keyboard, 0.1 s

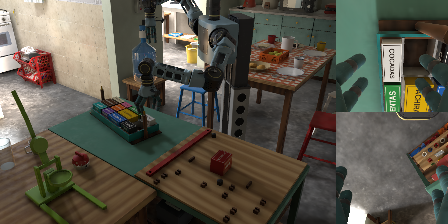R -118 474 1994, 0 100 0, 18 0 -98, 112, tips 19 -66 131, 19 66 131, -19 66 131, -19 -66 131. L -107 666 1347, 0 100 0, -79 0 -62, 69, tips 19 43 131, 19 -42 131, -19 -42 131, -19 42 131. Base. Camera 779, -1 45 89, 100 2 0

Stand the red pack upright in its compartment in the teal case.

L> d5 r15 s5 e1 z5
